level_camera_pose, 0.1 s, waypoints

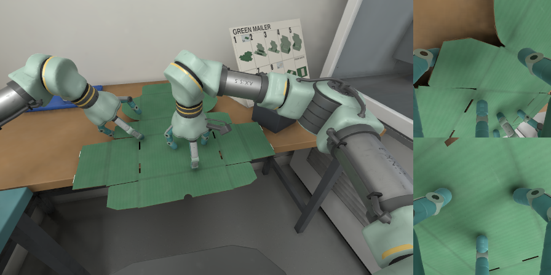R -44 379 416, -4 98 17, -73 9 -68, 84, tips 0 -50 146, 43 25 147, -43 25 146. L -234 357 498, 37 84 39, 23 -49 84, 96, tips 0 56 147, 48 -28 146, -48 -28 147. Base. Camera 401, 0 63 78, 100 0 0
R489595354496598517427509432084t500500500i500500500m500500500 L441589375537584539523451584096t500500500i500500500m500500500 B500500500

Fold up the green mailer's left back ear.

R489596354497599512427506432084i500498501 L446581374537585539523451584096
